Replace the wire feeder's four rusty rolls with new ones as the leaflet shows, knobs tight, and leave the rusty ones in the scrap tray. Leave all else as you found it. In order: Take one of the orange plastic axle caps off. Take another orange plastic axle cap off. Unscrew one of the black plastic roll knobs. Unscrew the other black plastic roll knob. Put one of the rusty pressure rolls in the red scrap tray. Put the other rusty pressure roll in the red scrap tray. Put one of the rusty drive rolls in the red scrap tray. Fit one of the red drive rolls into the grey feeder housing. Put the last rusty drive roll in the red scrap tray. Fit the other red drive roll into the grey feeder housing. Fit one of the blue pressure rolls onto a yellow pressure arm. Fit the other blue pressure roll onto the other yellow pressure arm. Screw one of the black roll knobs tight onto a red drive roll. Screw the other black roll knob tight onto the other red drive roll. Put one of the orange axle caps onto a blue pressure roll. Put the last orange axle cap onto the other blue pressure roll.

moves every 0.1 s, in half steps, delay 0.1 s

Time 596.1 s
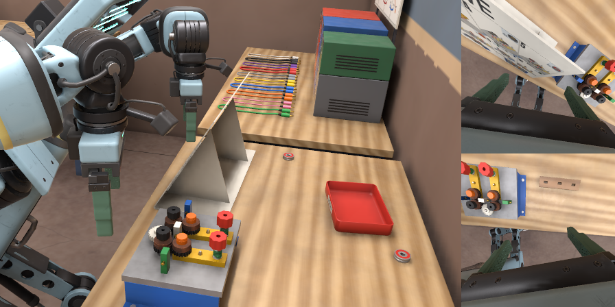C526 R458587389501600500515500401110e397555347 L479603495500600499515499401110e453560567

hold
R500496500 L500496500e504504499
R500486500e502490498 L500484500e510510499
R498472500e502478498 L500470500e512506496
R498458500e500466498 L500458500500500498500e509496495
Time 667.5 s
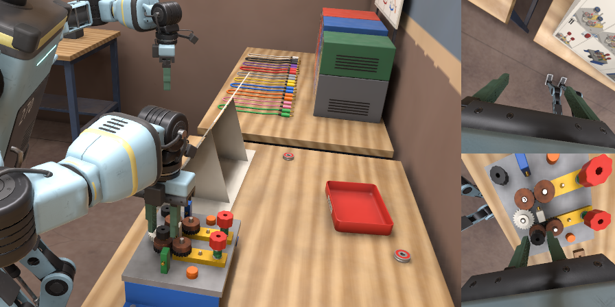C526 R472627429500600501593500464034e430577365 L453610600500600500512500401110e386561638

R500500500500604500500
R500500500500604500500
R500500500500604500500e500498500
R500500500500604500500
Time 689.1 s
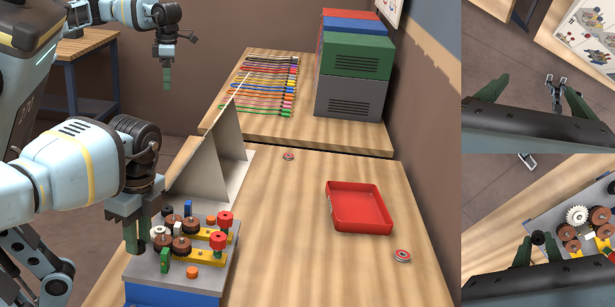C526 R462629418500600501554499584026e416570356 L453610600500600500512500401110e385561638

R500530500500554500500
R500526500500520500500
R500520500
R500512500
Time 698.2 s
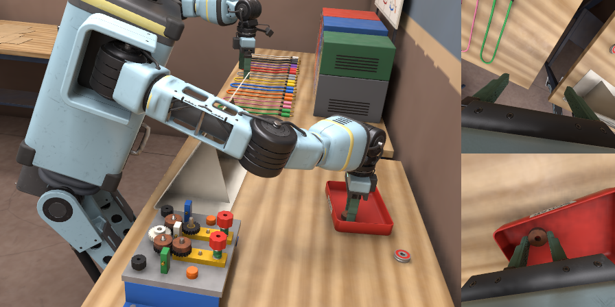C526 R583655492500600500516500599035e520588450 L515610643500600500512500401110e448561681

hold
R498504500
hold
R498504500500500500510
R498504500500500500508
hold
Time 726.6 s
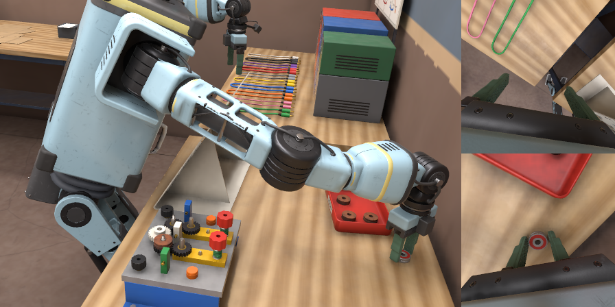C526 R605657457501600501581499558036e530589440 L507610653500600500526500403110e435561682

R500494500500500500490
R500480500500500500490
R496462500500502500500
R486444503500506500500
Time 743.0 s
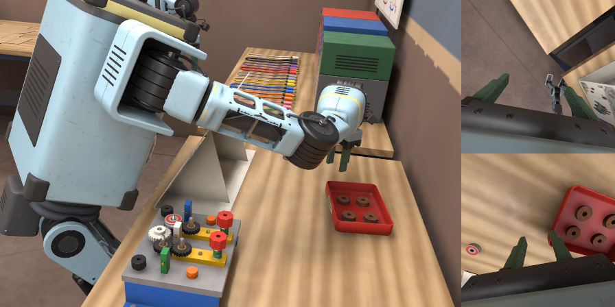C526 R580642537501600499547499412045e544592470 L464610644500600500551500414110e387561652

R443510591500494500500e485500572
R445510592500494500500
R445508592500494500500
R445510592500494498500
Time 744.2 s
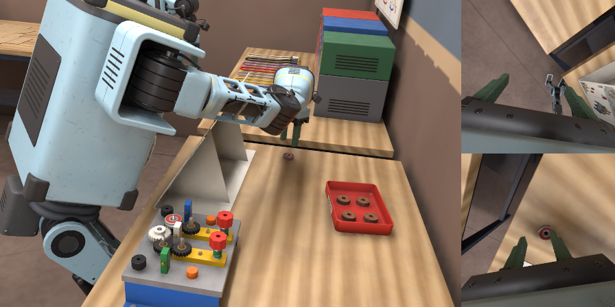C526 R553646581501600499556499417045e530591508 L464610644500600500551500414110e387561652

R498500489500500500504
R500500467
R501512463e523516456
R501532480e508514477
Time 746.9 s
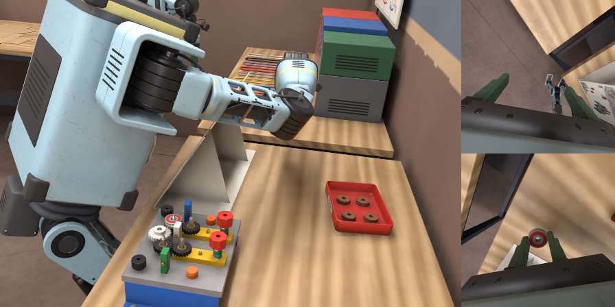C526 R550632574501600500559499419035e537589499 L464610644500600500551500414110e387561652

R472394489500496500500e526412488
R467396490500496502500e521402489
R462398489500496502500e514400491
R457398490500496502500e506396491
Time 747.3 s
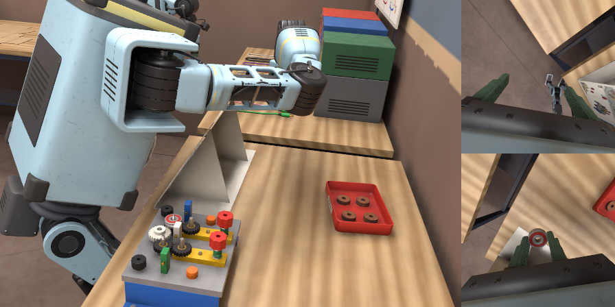C526 R543609571501600500562499421035e542571497 L464610644500600500551500414110e387561652

R455400491500496502500e497394495
R449406492e490404498
R436416493500496500500e483414502
R419442495e482438508
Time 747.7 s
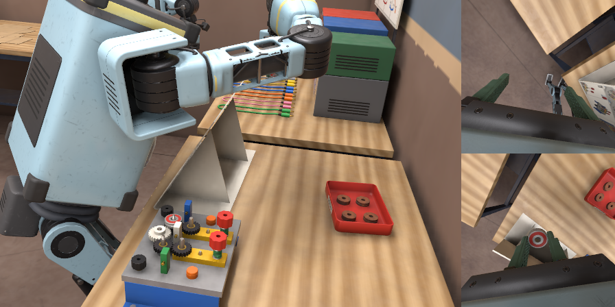C526 R533587569501600500564499423035e542549495 L464610644500600500551500414110e387562652

R404472497500496500500e481462518
R395496501500496502500
R390500504500496502500
R396518506500496502500
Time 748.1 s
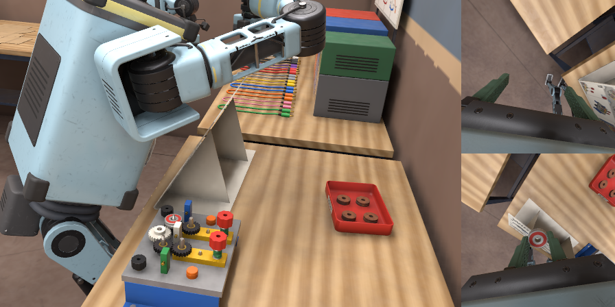C526 R513580569501600500566499425035e538540498 L464610644500600500551500414110e387561652

R410542507500496500500
R424568506500494500500
R439584506e491532529
R454580503502496500500
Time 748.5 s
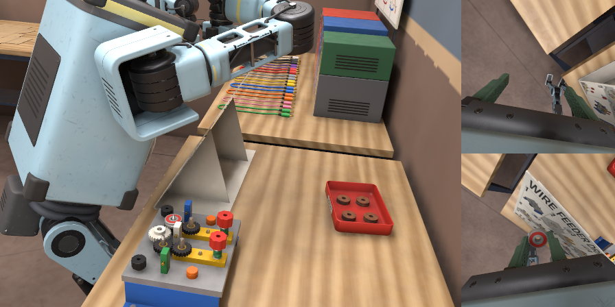C526 R493588570501600499569498427035e534543507 L464610644500600500551500414110e387561652

R471564501500496500500
R485538503500496500500
hold
R500502500
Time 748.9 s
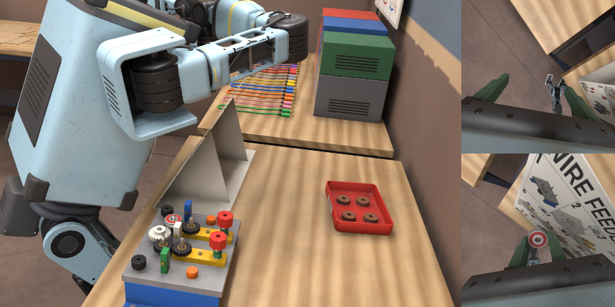C526 R485602571501600499571499429035e533549511 L464610644500600500551500414110e387561652

hold
hold
B499499500
B497497501
B493494501
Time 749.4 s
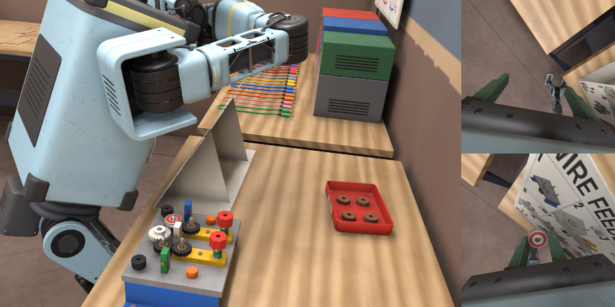C526 R485603571501600499571499429035e533549511 L464610644500600500551500414110e387561652

B489490502
B485486503
B482483504
B479481504
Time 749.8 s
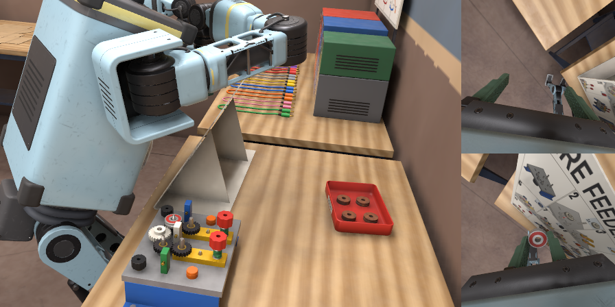C526 R483603565501600499571499430035e531549506 L461610639500600500551500414110e384561646

B476478504
B473475505
B470472506
B468470507
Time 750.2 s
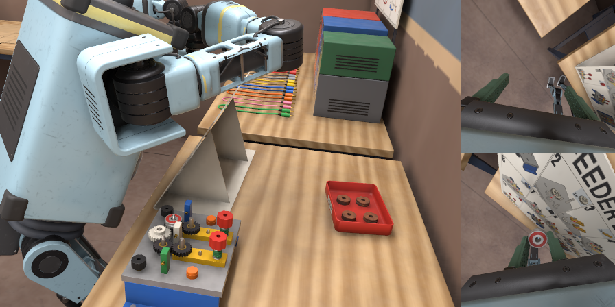C526 R479603553501600499572499431035e527549494 L455610626500600500553500415110e378561632

B466467507
B464465507
B462464507
B461463507
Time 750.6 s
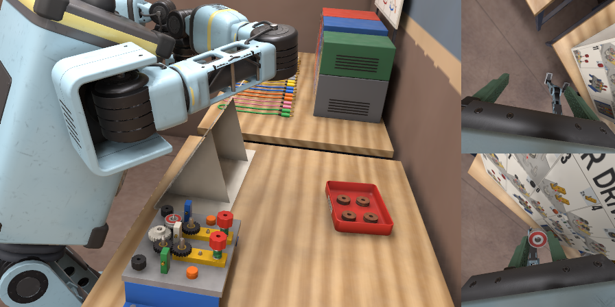C526 R472603534501600499574499432035e522549476 L447610607500600500554500416110e370561612

B459462508
B459462508
B459461508
B459461508
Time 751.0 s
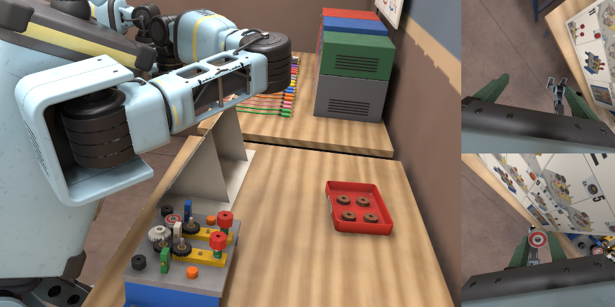C526 R465603512501600499575499434035e516549455 L438610584500600500556500417110e361561587

B458461509
B459461508
B460462508
B461463508
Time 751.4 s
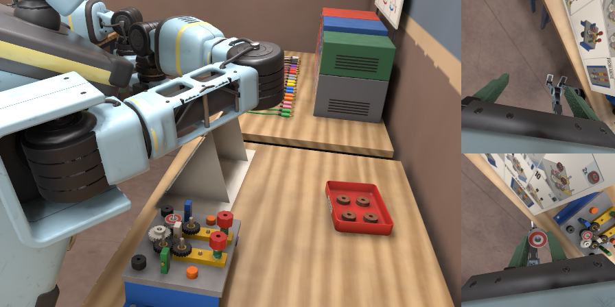C526 R458603489501600499577499436035e510549434 L430610560500600500558500419110e353561562

B463465507
B464467507
B466469507
B469471506
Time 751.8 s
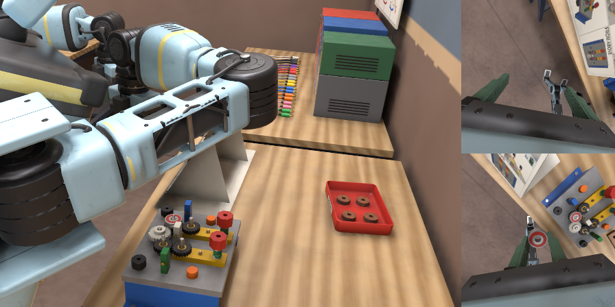C526 R452603468501600499578499438035e506549414 L422610539500600500560500420110e345561538

B472473505
B475476505
B477478505
B480482504
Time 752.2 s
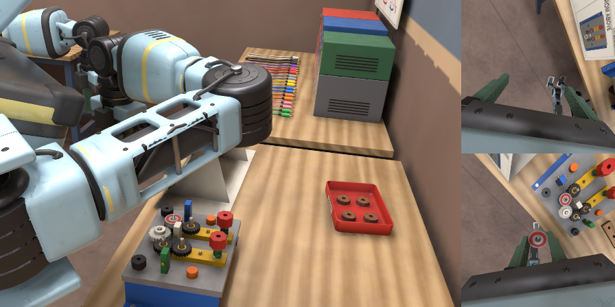C526 R448603451501600500579499439035e503549399 L417610522500600500562500421110e340561520

B484485503
B487488502
B491491502
B495495501
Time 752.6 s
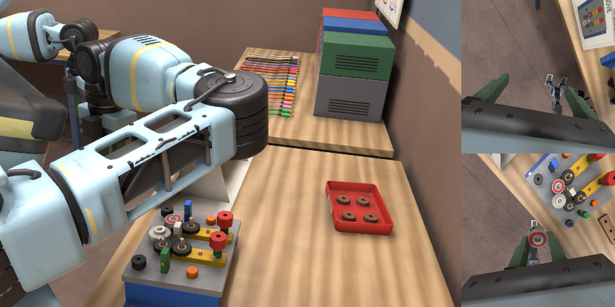C526 R446603442501600500580499440035e501549390 L414610512500600500562500422110e337561509

hold
hold
hold
hold
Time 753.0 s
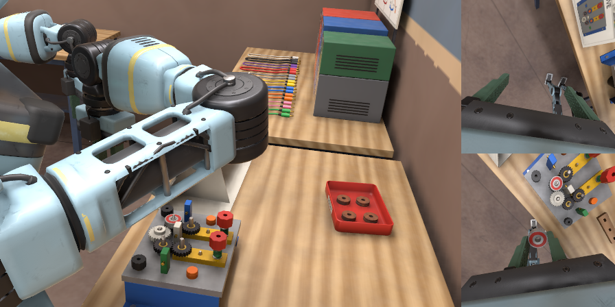C526 R446603440501600500580499440035e501549388 L414610510500600500562500422110e337561508

hold
R516512491
R539526483
R560540474
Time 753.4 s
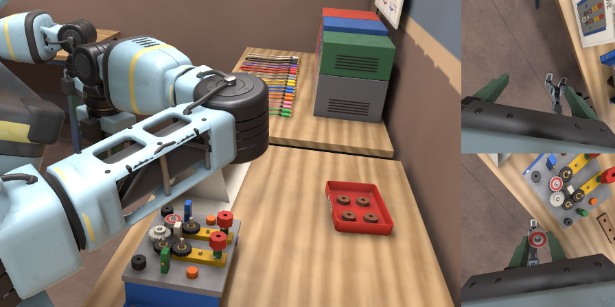C526 R447604440501600500580499440035e502550387 L414610510500600500562500422110e337561508

R575550468
R581554463
R577552464
R560542472
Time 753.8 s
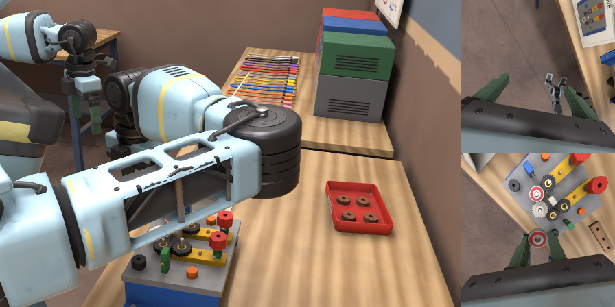C526 R462614433501600500580499440035e512556376 L414610510500600500562500422110e337561508

R542530482
R521516491
hold
hold
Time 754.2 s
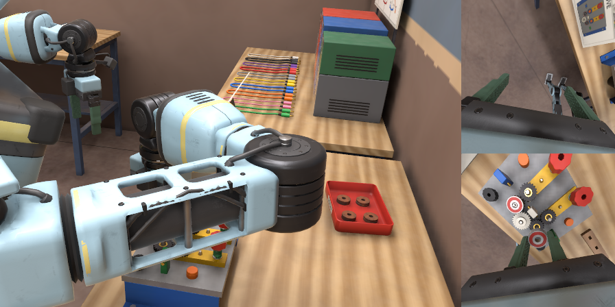C526 R472621429501600500580499440035e517561368 L414610510500600500562500422110e337561508

hold
hold
hold
R501498503
hold
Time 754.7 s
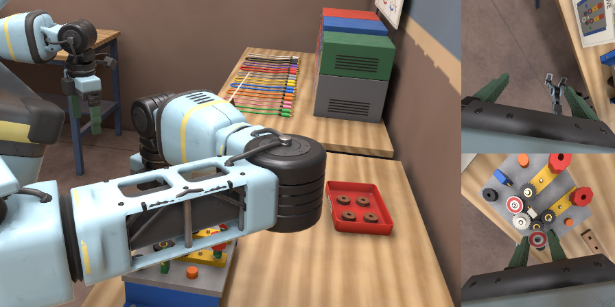C526 R472621429501600500580499440035e517561368 L414610510500600500562500422110e337561508

hold
hold
R497518501499500502500e499504502
R495536502499500504500
R497536501
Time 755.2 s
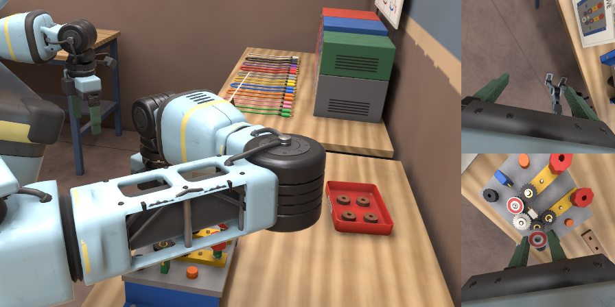C526 R472622429501600500580499440035e517561368 L414610510500600500562500422110e337561508

R500528500
R500522500
R498518499
R500518500
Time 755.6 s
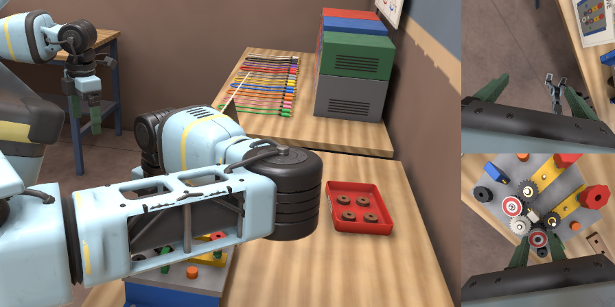C526 R471629429500600499580500440035e516565368 L414610510500600500562500422110e337561508

R500520500
R500518500
R500524500
R500526500499498502500
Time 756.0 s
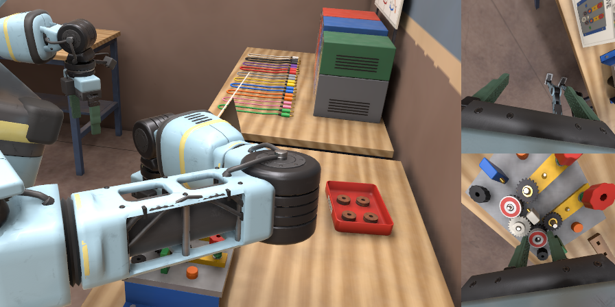C526 R471631429500600499580499440035e516566369 L413610510500600500562500422110e337561508

hold
hold
hold
R501512498
R501500498
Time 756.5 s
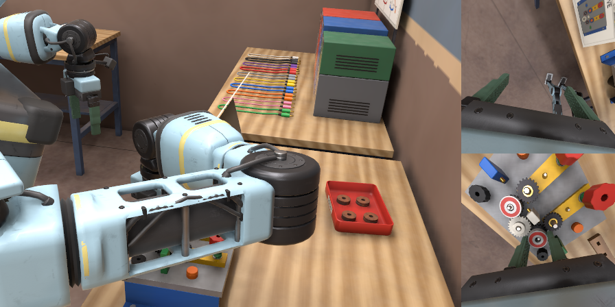C526 R471631429500600499580499440035e516566369 L413610510500600500562500422110e337561508

R500478500
R500458500
R500466500e501474498
R498488499
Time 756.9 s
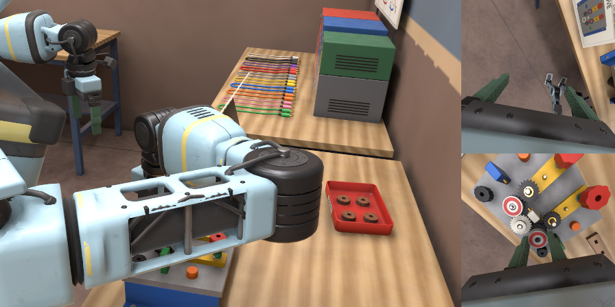C526 R472627429500600499580500441035e517564368 L414610510500600500562500422110e337561508

R500498500
hold
R500500500
R500512500502502501500
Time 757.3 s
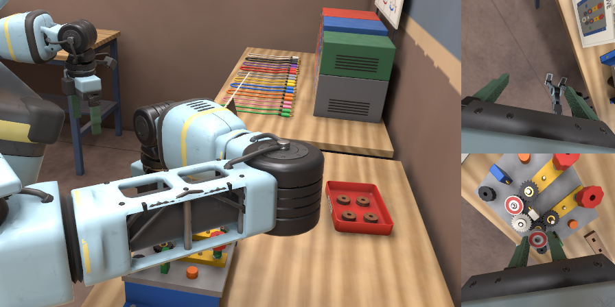C526 R471625429500600499580500441035e516563368 L414610510500600500562500422110e337561508

R500522500
R503522499
R502520501
R500520500
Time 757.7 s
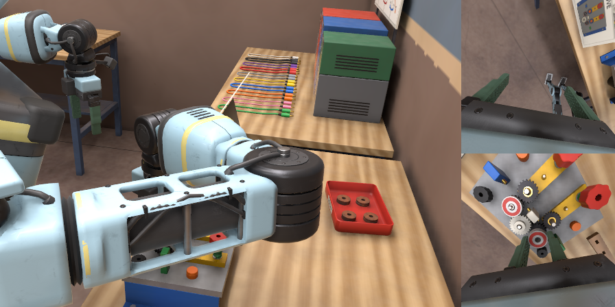C526 R472629429499600500580500440035e517565368 L414610510500600500562500422110e337561508

R498520499
R500518500
R500516500
hold
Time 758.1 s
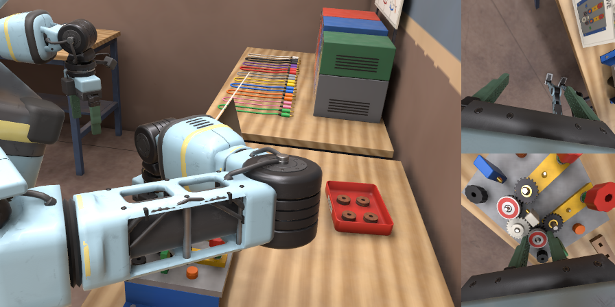C526 R472633429499600500580500440035e516567368 L414610510500600500562500422110e337561508

hold
R500500500
hold
R500500500500500500510
R500500500500500500508
hold
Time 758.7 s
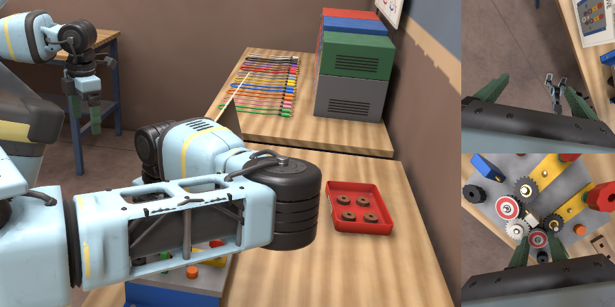C526 R472634429499600500580500440038e516568368 L414610510500600500562500422110e337561508

hold
hold
R500492500
R500480500
R500466500
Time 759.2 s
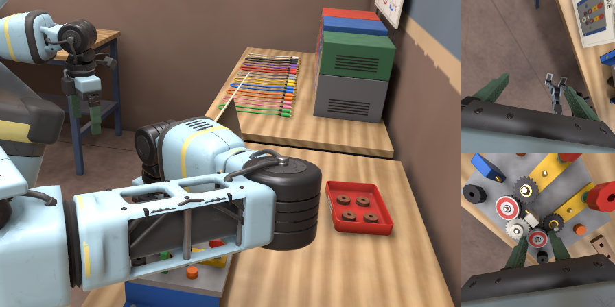C526 R472633429499600500580500440043e516568368 L414610510500600500562500422110e337561508

R503454499
R522450494502506501500
R544452487503510499500e517468462
R572472477503510497500e521476446
